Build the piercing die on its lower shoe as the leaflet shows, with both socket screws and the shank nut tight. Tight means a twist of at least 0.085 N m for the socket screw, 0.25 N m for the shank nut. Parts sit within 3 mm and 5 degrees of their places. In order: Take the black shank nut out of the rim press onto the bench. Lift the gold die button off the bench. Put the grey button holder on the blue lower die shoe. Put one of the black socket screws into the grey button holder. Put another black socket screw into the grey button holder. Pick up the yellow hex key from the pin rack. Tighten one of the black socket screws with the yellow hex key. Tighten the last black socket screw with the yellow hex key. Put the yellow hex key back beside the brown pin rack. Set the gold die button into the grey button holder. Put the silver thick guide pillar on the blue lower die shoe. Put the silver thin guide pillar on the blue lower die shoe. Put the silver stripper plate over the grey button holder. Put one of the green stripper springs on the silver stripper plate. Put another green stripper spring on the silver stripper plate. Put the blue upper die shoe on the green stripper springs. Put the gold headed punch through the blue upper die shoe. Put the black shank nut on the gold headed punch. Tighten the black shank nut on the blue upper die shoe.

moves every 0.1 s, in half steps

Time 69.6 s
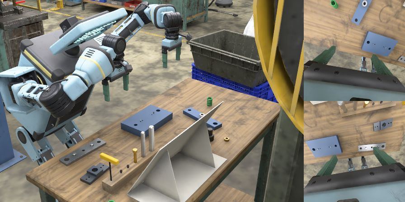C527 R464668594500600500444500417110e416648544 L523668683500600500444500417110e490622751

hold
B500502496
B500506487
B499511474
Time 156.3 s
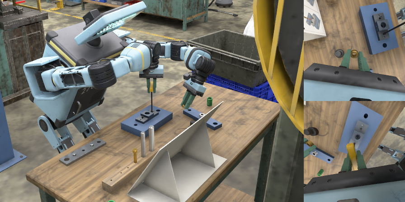C527 R499693651500600501400501493015e450644591 L537705637458588480457500590023e535665721

R500500500499394502500
R500498500500396500500
R500498500500396500500
R498500499500394500500
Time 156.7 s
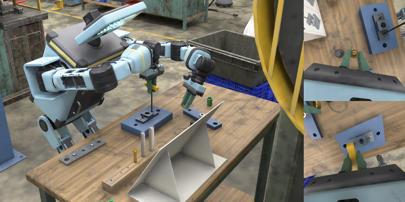C527 R499693652500600500428500430015e451647591 L537705637458588480457500590023e535666720

R500500500500394500500
R500502500500396500500e504510502
R500500500500394500500
R500500500500394500500
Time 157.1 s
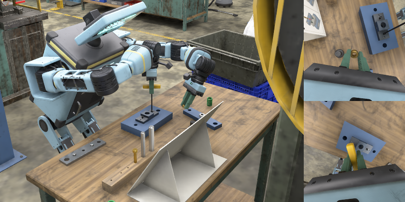C527 R499693652500600500512501401015e452650591 L537705637458588480457500590023e535666720

R500500500500400500500
R500500500498418499500
R500500500498440499500
R500504500500468500500
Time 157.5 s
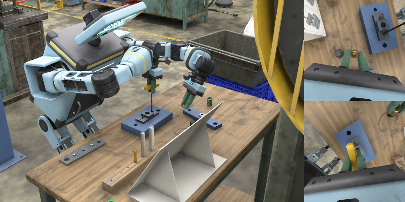C527 R498693652500600500562500422015e453653591 L537705637458588480457500590023e535666720

R500506500
R500508500
R499508502
R500506500
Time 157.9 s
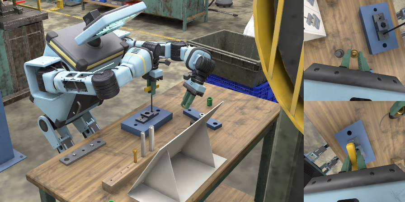C527 R498694652500600500563500423015e453654591 L537705637458588480457500590023e535666720

R500504500
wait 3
R500504500500526500500
R500504500500556500500
R500504500500582500500e498488499
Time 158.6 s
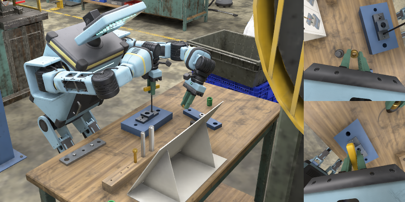C527 R498694652500600500546500411015e453654591 L537705637458588480457500590023e535666720

R500504500500598500500
R500504500500604500500
R500504500500606500500
R501504498500606500500
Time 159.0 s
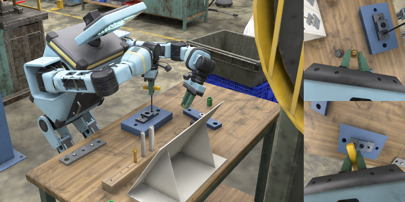C527 R499695652500600500472500404015e452651591 L537705637458588480457500590023e535666720

R501504498500608500500e496482500
R501504498500608500500
R500504500500608500500
R500504500500608500500
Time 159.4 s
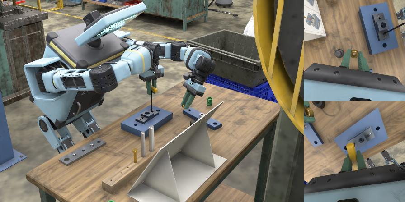C527 R499695652500600501411500454015e451647591 L537705637458588480457500590023e535666720

R501504498500608500500
R501504498500608500500e495478502
R500504500498606499500
R500504500498606499500
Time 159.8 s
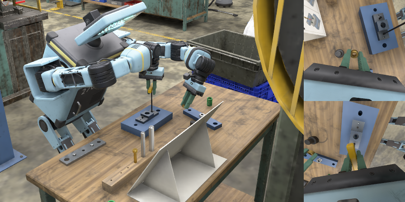C527 R499695651500600501403500523015e450643591 L537705637458588479457500590023e535666720

R500504500500606500500
R501502498500606500500
R501502498499606502500e493476506
R500502500499606502500
